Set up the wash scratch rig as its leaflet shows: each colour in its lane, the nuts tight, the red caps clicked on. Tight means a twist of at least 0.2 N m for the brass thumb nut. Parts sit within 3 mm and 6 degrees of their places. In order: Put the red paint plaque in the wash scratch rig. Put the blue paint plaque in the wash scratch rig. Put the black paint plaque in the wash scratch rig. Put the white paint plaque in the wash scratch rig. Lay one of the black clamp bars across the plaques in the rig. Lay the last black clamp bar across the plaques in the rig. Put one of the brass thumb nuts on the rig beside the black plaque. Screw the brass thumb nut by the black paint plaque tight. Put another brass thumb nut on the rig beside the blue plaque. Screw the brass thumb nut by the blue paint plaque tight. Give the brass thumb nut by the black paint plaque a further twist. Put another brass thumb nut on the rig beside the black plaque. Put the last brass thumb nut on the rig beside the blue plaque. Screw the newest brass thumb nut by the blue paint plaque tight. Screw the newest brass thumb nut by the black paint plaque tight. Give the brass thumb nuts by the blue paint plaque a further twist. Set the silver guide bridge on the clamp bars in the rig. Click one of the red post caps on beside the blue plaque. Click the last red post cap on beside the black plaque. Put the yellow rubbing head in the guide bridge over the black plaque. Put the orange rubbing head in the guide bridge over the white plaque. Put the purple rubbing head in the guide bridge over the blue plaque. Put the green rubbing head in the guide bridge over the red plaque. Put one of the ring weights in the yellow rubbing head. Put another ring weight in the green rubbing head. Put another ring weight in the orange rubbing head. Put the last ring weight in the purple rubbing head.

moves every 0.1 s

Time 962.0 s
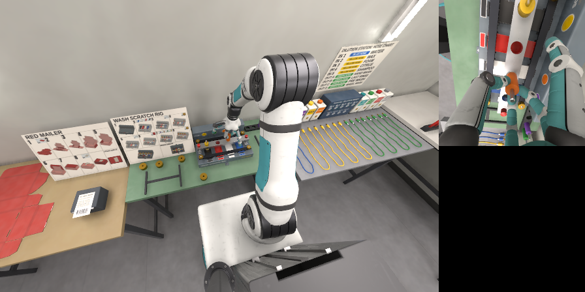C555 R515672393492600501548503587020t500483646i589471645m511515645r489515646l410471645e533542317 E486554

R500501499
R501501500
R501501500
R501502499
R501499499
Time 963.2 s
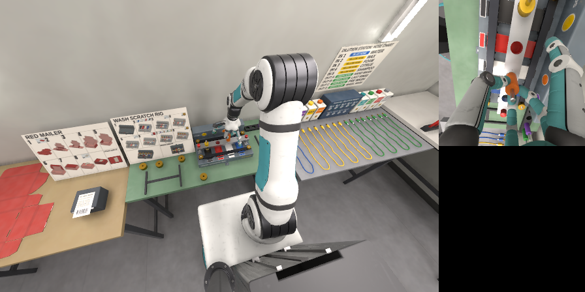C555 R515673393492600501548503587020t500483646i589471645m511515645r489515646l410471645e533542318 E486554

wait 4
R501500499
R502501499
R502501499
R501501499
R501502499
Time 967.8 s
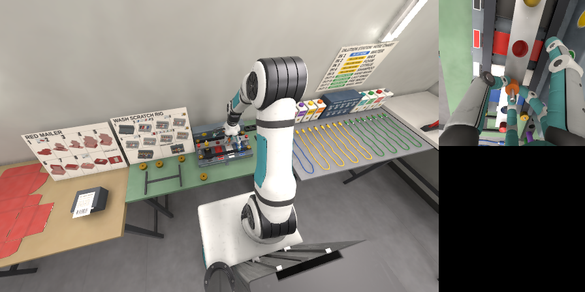C555 R516683393492600501548503587020t500483646i589471645m511515646r490515646l411471645e532546323 E486554

R501500499
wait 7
R501501499t500514492m492489493r507489493
R501500499t500503499m498497499r502497499
Rt500499500m500501500r500501500
Rm500501500r499501500
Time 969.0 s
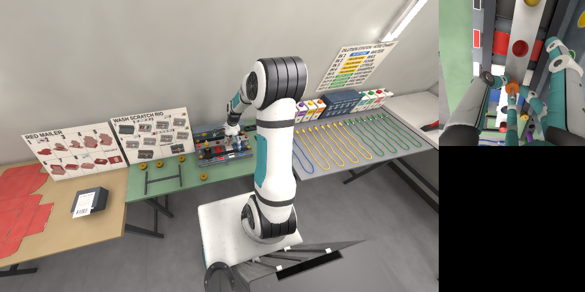C555 R516683393492600501548503587022t500480647i589471645m512515646r490515646l411471645e532546323 E486554

Rt500500499
Rt500500499m500501499r499501500
Rt500497499m502503499r497504500
Rm502504499
Rm501503500r496505501
Rm500501500
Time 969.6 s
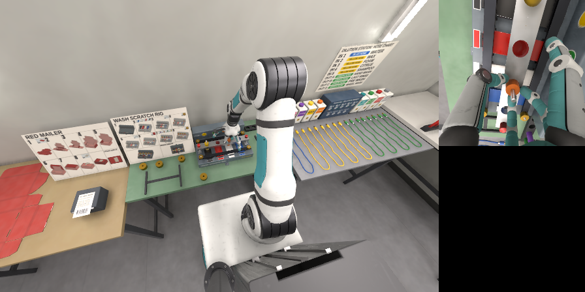C555 R516683393492600501548503587029t500477646i589471645m514519645r488518645l411471645e532546323 E486554

hold
Rr498503502
R501499500r498503502
R501498499
hold
hold
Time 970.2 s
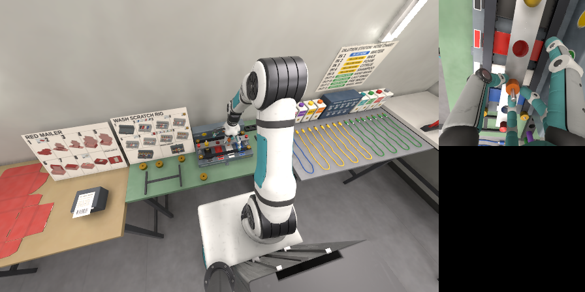C555 R516682393492600501548503587031t500477646i589471645m514519645r486520646l411471645e532546323 E486554

R501493500r499501501
R501485501
R502476501i509497495m500500501r500499500l491497495
R505470502t500499501i513496492m501501501l484495491
R512467508i513496492l484495491
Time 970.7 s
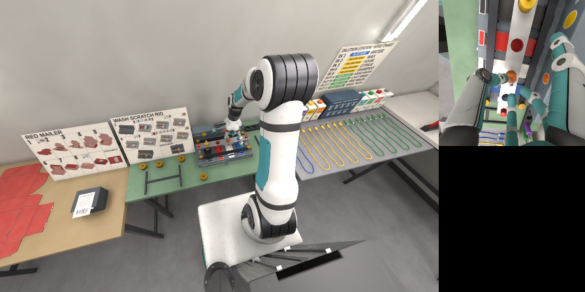C555 R517671394492600501548503587032t500476646i598468640m514519646r485520647l401468640e533542318 E486554

R521470516499498500500t500499501i512496492l485495490
R529483523499494499500i509497494l490497492
R533494528500491499500i508497494
R534499529500490499500i506498495
R535498528501490498500l497499498
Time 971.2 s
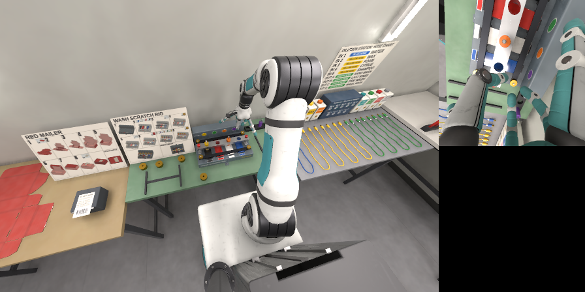C555 R533665408493600499536503593033t500476647i611464631m514520646r485520647l389464631e538545322 E486554

R536499528501490498500
R535501529501490498500
R534502528500490498500
R534501526500490498500i501500499
R534500526501490499500
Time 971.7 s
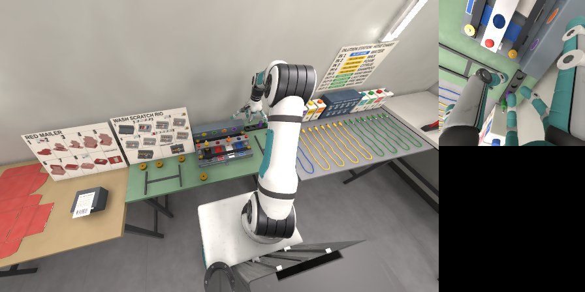C555 R552666423496600498518502598033t500476647i612464630m514520646r485520647l388463629e545554333 E486554

R533500526501490499500
R534501525501490498500
R535502525501490498500
R535502525501489498500
R533505524501490498500
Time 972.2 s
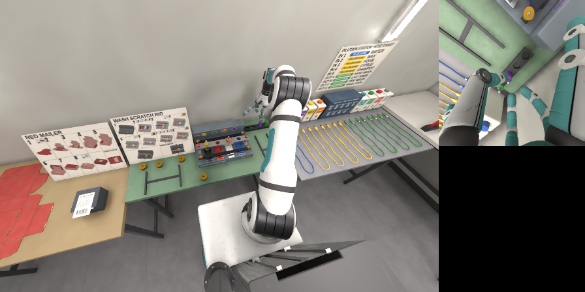C555 R570667438499600499498501600033t500476647i613464629m514520646r485520647l388463629e552567344 E486554

R527517518500494499500
R518530512
R511532507
R506525504501500499500
R502517501
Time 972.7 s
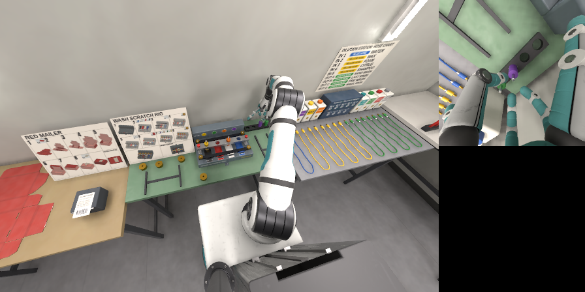C555 R578681443500600498494502600033t500476647i613464629m514520646r485520647l388463629e557582351 E486554

R499512499
R499506498
hold
hold
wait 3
R499499499
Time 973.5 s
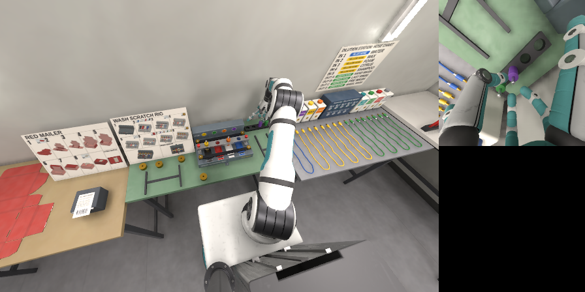C555 R578684443500600499494501600033t500476647i613464629m514520646r485520647l388463629e557583352 E486554

R498499499
hold
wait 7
R500500499
R500501499
R500503499
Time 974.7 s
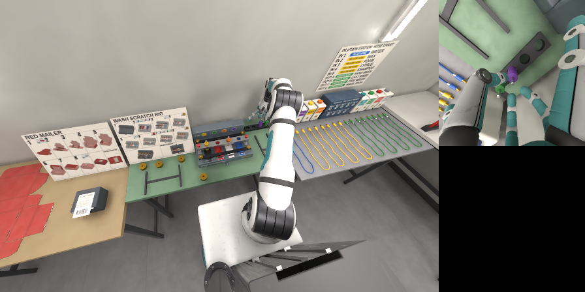C555 R577684444500600499494501600033t500476647i613464629m514520646r485520647l388463629e557583352 E486554

R500504499
R500504499
R500504499501500500500
R500504499
R500504499
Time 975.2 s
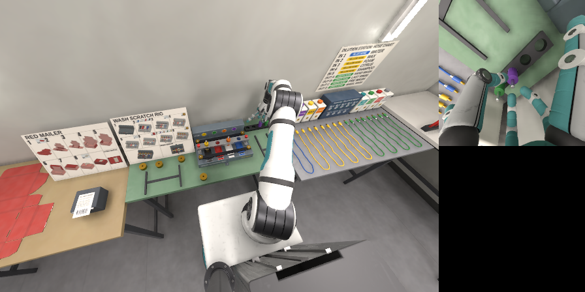C555 R577687444500600499494501600033t500476647i613464629m514520646r485520647l388463629e557584352 E486554

R500504499
R500504499
R500505499
R501505499
R501505499500499501500
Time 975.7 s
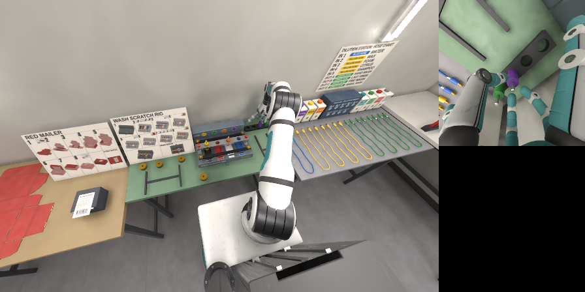C555 R578690444500600499494501600033t500476647i613464629m514520646r485520647l388463629e557586353 E486554

R500504500
R500504500501500500500
R500504500
R500504499
R500505499
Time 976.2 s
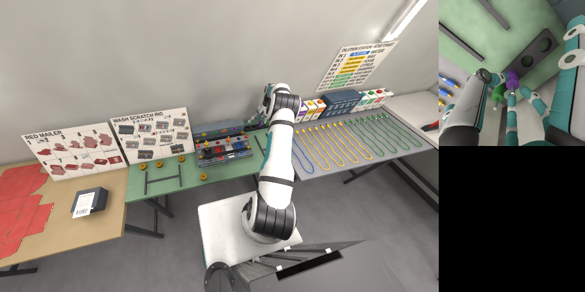C555 R578693444499600500494500600033t500476647i613464629m514520646r485520647l388463629e558588353 E486554

R499505499
R499504499
R499502499
hold
hold
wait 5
